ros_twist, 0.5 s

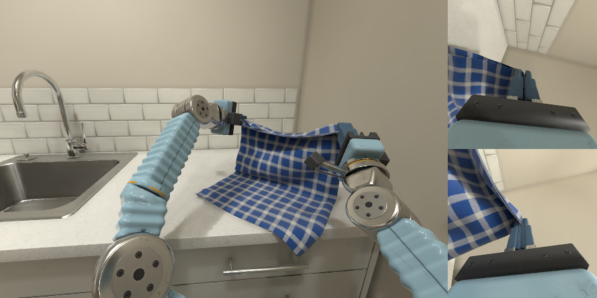R 299 512 1114, 28 86 42, -13 -40 91, 3. L 93 721 1108, 66 73 -18, 12 13 98, 7. Camera -21 96 1202, 9 95 -29, 100 -9 0

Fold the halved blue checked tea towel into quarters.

right_twist: {linear: {x: 0.020, y: 0.021, z: -0.023}, angular: {x: 0.00, y: 0.00, z: 0.00}}
right_gripper: {position: 0.000}
left_twist: {linear: {x: 0.034, y: 0.037, z: -0.029}, angular: {x: 0.00, y: 0.00, z: 0.00}}
left_gripper: {position: 0.007}
